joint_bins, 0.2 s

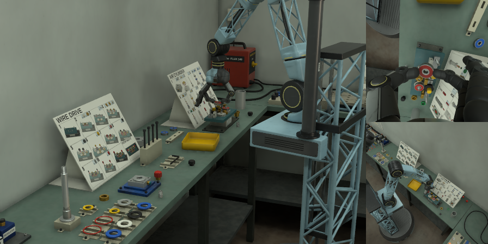R joints 14 15 0 126 0 39 -35, 544 -120 139, 1 -1 -100, 93 37 1, 29, tips 0 -29 158, 30 94 176, 0 23 160, -30 95 177. Torso joints 480. Base. Camera -812 2098 809, 55 -78 -28, -82 -57 -1

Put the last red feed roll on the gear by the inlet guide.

139 129 137 126 125 130 76 24 128 128 128 128 128 128 128 128 128 128 128 128 128 128 128 128
